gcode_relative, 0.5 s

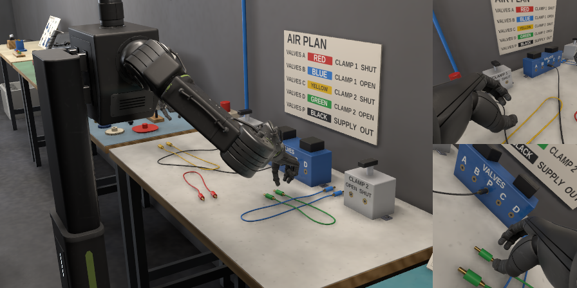R 478 -153 52, 0 10 -99, 98 19 2, 24, tips 12 21 104, 20 57 105, 5 57 105, -9 33 56, -18 33 50. L 363 381 151, 4 -59 -81, -97 17 -17, 24, tips 13 -21 104, 20 -58 105, 6 -58 105, -8 -34 55, -18 -33 50. Base. Camera -376 -1428 688, 42 85 -32, 89 -46 -5

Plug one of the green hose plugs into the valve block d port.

T1 G91 G1 X0.7 Y4.0 Z-21.5 A0.4 B-0.1 C0.0 S24.1
T2 G91 G1 X-0.2 Y-0.5 Z0.0 A0.0 B0.0 C0.0 S24.4
